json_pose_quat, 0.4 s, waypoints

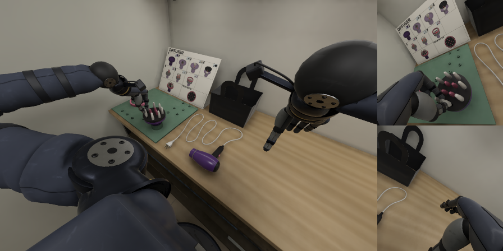R 435 76 235, 0 0 -100, 100 0 0, 96, tips 15 -12 123, 21 106 124, 4 106 125, -13 107 122, -28 104 102. L 254 541 145, 0 -1 -100, -85 -53 0, 0, tips 15 -36 124, 16 -56 126, 7 -45 63, -10 -43 56, -22 -41 51. Base. Head 49 44. Camera 104 62 493, 47 54 -70, 76 -65 0
{"right": {"position": [0.435, 0.076, 0.235], "rotation": [0.000, 0.707, 0.707, 0.000], "gripper": 0.096, "thumb": [0.015, -0.012, 0.123], "index": [0.021, 0.106, 0.124], "middle": [0.004, 0.106, 0.125], "ring": [-0.013, 0.107, 0.122], "little": [-0.028, 0.104, 0.102]}, "left": {"position": [0.254, 0.541, 0.145], "rotation": [0.003, 0.875, -0.485, 0.003], "gripper": 0.000, "thumb": [0.015, -0.036, 0.124], "index": [0.016, -0.056, 0.126], "middle": [0.007, -0.045, 0.063], "ring": [-0.010, -0.043, 0.056], "little": [-0.022, -0.041, 0.051]}, "base": [0.000, 0.000, 0.000], "head": [0.859, 0.774]}

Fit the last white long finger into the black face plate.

{"left": {"position": [0.254, 0.540, 0.143], "thumb": [0.016, -0.043, 0.121], "index": [0.017, -0.049, 0.123], "ring": [-0.011, -0.043, 0.056], "little": [-0.021, -0.041, 0.051]}}
